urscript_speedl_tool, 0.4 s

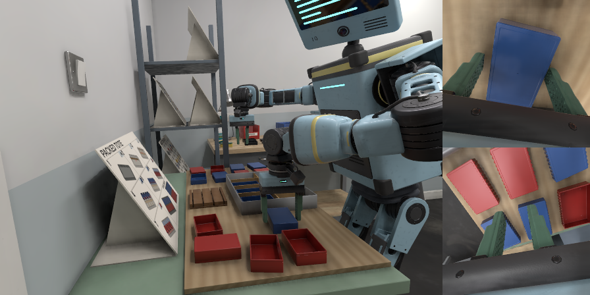R 90 170 1177, 0 100 0, -100 0 5, 29. L 150 308 667, 0 100 0, -100 0 -2, 80. Base. Camera 344, -1 16 99, 100 5 0

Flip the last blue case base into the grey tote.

speedl(in_tool([0.000, 0.000, 0.000, 0.00, 0.00, 0.00]), a=5) # right
rq_move(187) # right
speedl(in_tool([0.000, 0.001, 0.002, 0.00, 0.00, 0.00]), a=5) # left
rq_move(118) # left
set_base([0.000, 0.000, 0.000])
